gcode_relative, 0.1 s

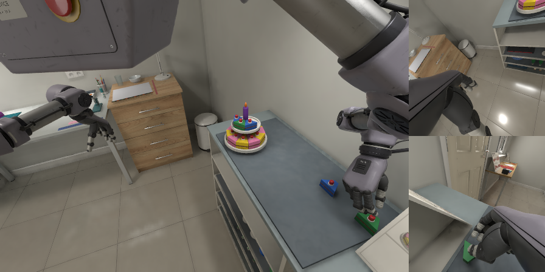R 66 -604 97, -23 -36 -90, -64 75 -14, 15, tips 15 32 124, 22 62 126, 5 62 125, -11 40 66, -27 38 59. L 167 304 173, -33 4 -94, -94 5 34, 96, tips 15 12 123, 26 -105 124, 5 -106 125, -16 -106 122, -40 -102 103. Base. Camera -325 -279 604, 78 24 -58, 22 -97 -11

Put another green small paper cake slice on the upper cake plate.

T1 G91 G1 X-0.1 Y-1.4 Z-1.9 A0.0 B-0.2 C0.1 S15.6
